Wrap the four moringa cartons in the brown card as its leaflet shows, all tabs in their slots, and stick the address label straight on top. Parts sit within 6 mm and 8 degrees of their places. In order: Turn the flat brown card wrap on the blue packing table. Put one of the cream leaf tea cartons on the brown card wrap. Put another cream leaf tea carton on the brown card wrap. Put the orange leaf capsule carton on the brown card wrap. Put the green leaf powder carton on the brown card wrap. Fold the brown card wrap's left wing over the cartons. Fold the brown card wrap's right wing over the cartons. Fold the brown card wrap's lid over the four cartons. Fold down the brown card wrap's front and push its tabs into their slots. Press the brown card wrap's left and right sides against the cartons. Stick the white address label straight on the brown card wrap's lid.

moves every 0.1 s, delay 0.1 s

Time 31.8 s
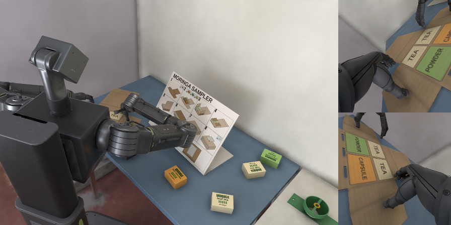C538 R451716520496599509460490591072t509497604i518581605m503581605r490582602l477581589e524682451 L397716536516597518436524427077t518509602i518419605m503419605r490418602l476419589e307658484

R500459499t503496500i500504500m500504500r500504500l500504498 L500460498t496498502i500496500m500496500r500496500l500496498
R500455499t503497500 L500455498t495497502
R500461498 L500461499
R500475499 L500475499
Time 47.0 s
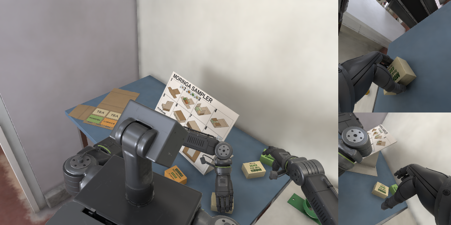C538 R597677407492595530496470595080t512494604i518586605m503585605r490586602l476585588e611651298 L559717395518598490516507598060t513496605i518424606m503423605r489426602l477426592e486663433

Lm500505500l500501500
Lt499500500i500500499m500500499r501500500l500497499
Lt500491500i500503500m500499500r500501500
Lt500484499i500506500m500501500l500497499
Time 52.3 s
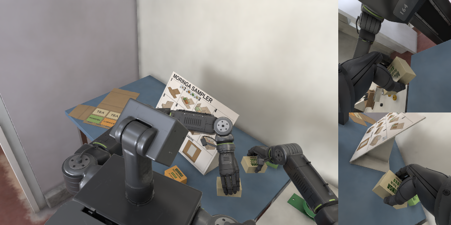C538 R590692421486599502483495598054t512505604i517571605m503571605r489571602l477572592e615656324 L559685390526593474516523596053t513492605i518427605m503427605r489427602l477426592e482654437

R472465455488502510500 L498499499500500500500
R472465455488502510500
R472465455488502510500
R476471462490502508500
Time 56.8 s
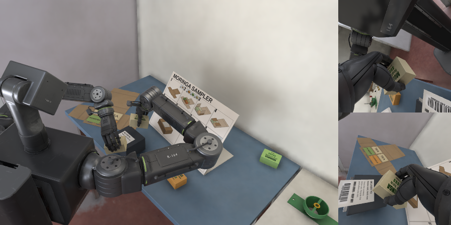C538 R471685477481598492489506599054t513505604i517571605m503571605r489571602l477571591e533653407 L449686436541590487498515599053t513492605i517427606m504427605r489427602l477426592e358655475

R455520553507513493500e455502558 L461501492e459504491
R455520552507512493500e449496554 L479501495501500498500e477501495
R456519552507512493500e445497551 Le494502498
R457519552507512493500
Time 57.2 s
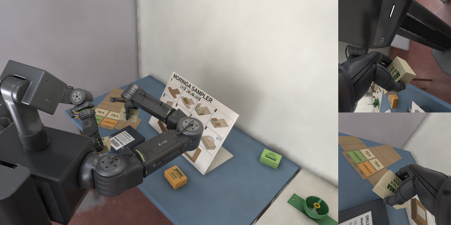C538 R457692496488599500503501600054t513505604i517571605m503571605r489571602l477571591e518653426 L437687434545588489498513599053t513492605i517427606m504427605r489427602l477426592e347656473

R456519552507513493500m501496499l500497501
R455520552507513493500 L499499499
R455520552507513493500
R458518549507512494500l500499500
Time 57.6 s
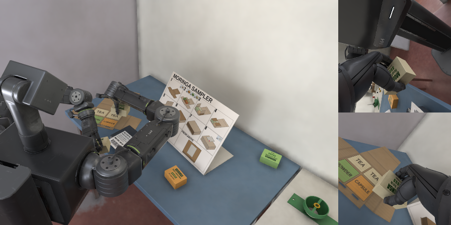C538 R443699515497600506518494598054t513505604i518571605m504571605r489571602l477570592e495656440 L437687434545589489498514599053t513492605i517427606m504427605r489427602l477426592e347656473

R470513534506508495500
hold
hold
R500499500
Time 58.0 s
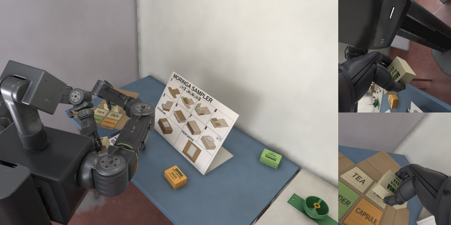C538 R434703526503599511526489596054t513505604i518571605m504571605r489571602l477571592e481658445 L436687435545588489498514599053t513492605i517427606m504427605r489427602l477426592e347656473

hold
hold
hold
hold
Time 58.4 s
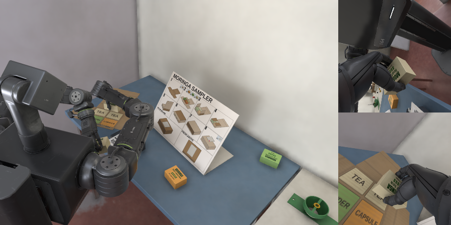C538 R434703527503599512526488596054t513505604i518571605m504571605r489571602l477571592e481658445 L437687434545588489498514599053t513492605i517427606m504427605r489427602l477426592e347656473

R501499498
L501500499
hold
R501499499
L501499498
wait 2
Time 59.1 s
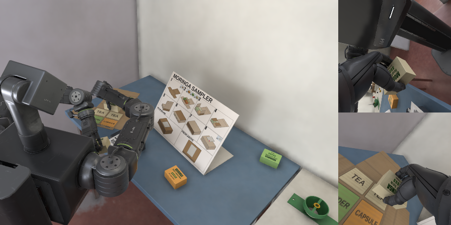C538 R434703527503599512526487596054t513505604i518571605m504571605r489571602l477571592e481658445 L437687434545588489498514599053t513492605i517427606m504427605r489427602l477426592e347656473

R500512499e497504500
R500524499t499516499i499492500m500496500r501498500l501498500e495511500
R500529499500499500500e496513499
R500526499
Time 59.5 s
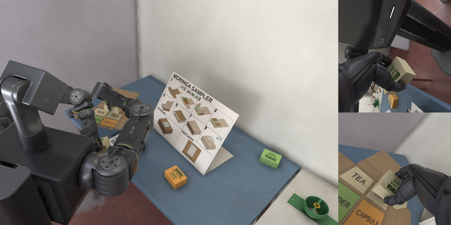C538 R434708527504599512526488596053t513505604i517571605m504571605r490571602l477571592e480660444 L437687434545588489498514599053t513492605i517427606m504427605r489427602l477426592e347656473

R500522499t499517499i500491499m500496499
R500520498t499513499i500493499m500497499
R500513499t500504500i500498500m500499500r500499500l500499500
R501507499t500499500i500501500m500501500r500501500l500501500
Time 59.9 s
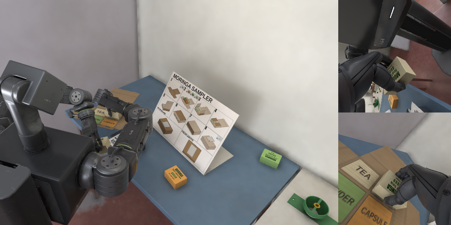C538 R434716527503599512525488596054t513505604i517571605m504571605r490571602l477570591e479664444 L437687434545588489498514599053t513492605i517427606m504427605r489427602l477426592e347656473

Rt500499500i500502500m500502500r500502500
Rt500499500i500502500m500502500r500503500l500502500
Rt500498500i500503500m500503500r500503500l501500500
Rt500495500i500505500m500506500r500507500l500506499
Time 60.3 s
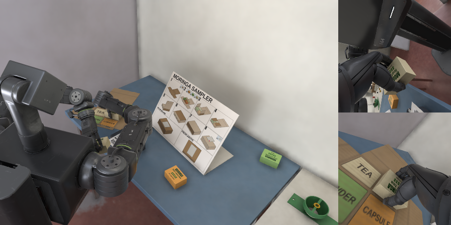C538 R434717527503599512525488596058t513503604i517573605m504573605r490573602l477572591e479664444 L437687434545588489498514599053t513492605i517427606m504427605r489427602l477426592e347656473

Rt500492500i500508500m500509500r500510500l500511497 Lt499483497i500510499m499505499r501503500
Rt500495500i500507500
hold
hold
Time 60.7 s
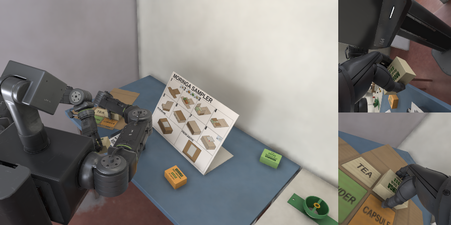C538 R434717527503599512525488596074t513496604i517582605m503582605r490583603l477583589e479664444 L437687434545588489498514599053t513493604i517428605m503427605r490427602l477426592e347656473

Rl499500500 Lt500485499i500507500m500504500r500502500
Lt500488500i500506501m500503500
Lt500491500i500505500m500502500
Lt500492500i500505500r500501500
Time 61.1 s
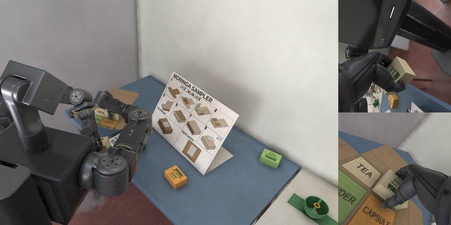C538 R434717527503599512525488596074t513496604i517583605m503582605r490583602l476583588e479664444 L437687434545588489498514599054t513493605i517427606m503427605r490427602l477426592e347656473

Lt500487499i500507500m500504499r500502500
Lt501482498i500509500m500505499
R501488498 L497500502500496500500t501481498
R501470499 L490500508499488501500
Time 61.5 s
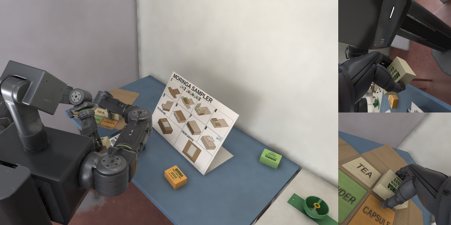C538 R434717527503599512525488596074t513496604i517583605m503582605r490583602l476583588e480664444 L437687435545588489497514599053t513493604i517427606m503427605r490427602l477426592e346656473

R507454500500499502500 L484499513498481501500
R515449501500497505500e523477498 L481499516497477501500
R527450502501496509500e534478495 L481499517497476500500
R536453503502494512500 L482499517497476501500
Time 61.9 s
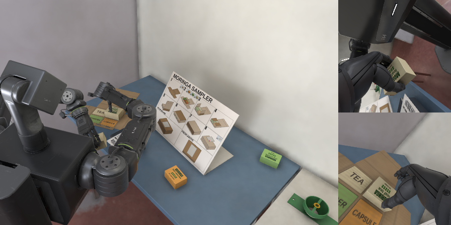C538 R438701527498599513523488597074t513496604i517583605m504582605r490583602l476583588e487657443 L431687440546589498473516595053t513492605i517427606m503427605r490427602l477426592e334655469

R542456504502493513500 L482499518497476501500
R544457505502492514500 L482499519497476501500e466494479
R537465504502494512500 L482500520497476501500e468492479
R523477502 L482500520497476501500
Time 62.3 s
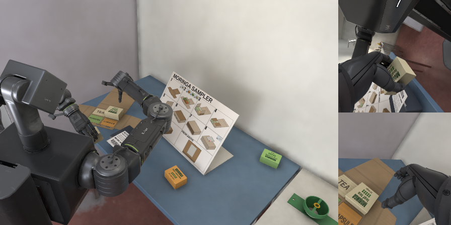C538 R452687529482597515517488598074t513496604i517583605m504582605r490583602l476583588e501653438 L425687448544589508447519583053t513492605i517427606m503427605r490427602l477426592e322653462

R510490500 L482499521497476501500
R503496499500499501500 L482499522497476501500
L483499522497476501500
L485500523497476501500
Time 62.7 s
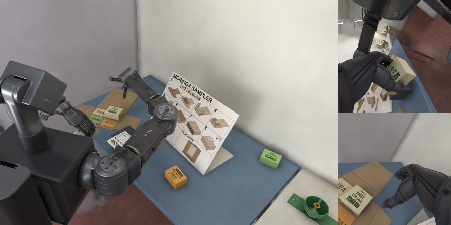C538 R454684529479597515516488598074t513496604i517583605m504582605r490583602l476583588e503653437 L419687456540590516426521564053t513492605i517427606m503427605r490427602l477426592e313652455

L486499523497476501500
L486499523497476501500
L487500524497476501500
L487500526496476501500
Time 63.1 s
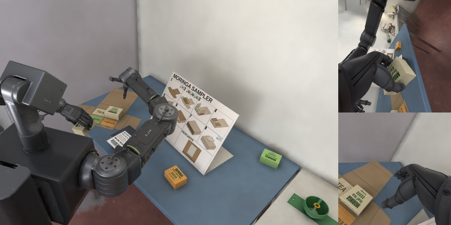C538 R454684529479597515516488598074t513496604i517583605m504582605r490583602l476583588e503653437 L414687465533592523411522539053t513492605i517427606m503427605r490427602l477426592e308651450

L488500527496476501500
L488500529496476501500
L490500530496476501500
L491501531496476501500e503494502
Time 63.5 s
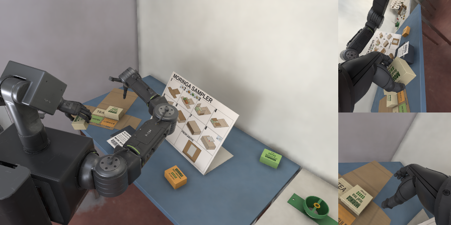C538 R454684529479597515516489598074t513496604i517583605m504582605r490583602l476583588e503653437 L410687475525593526403523511053t513492605i517427606m503427605r490427602l477426592e306650448

L493502531497476501500e504496505
L495503531497476501500
L497504531497476501500
L499504531496476501500
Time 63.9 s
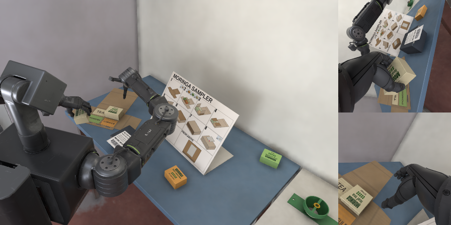C538 R454684529479597515516488598074t513496604i517583605m504582605r490583602l476583588e503653437 L408689486516595527404521483053t513492605i517427606m503427605r490427602l477426592e307649450

L500505532496476502500
L502506533497476502500
L503508535497475502500
L504510537498475502500
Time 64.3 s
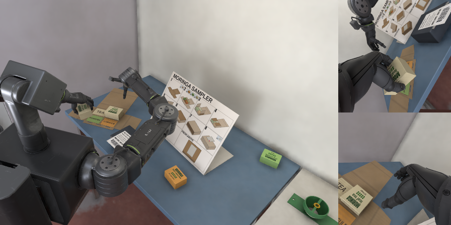C538 R454684529479597515516488598074t513496604i517583605m504582605r490583602l476583588e503653437 L408691498506596526412518455053t513492605i517427606m503427605r490427602l477426592e313650455

L506511537498475502500
L507511537498476503500e531502525
L509511537498476503500e533501525
L509512537498476503500e536501525
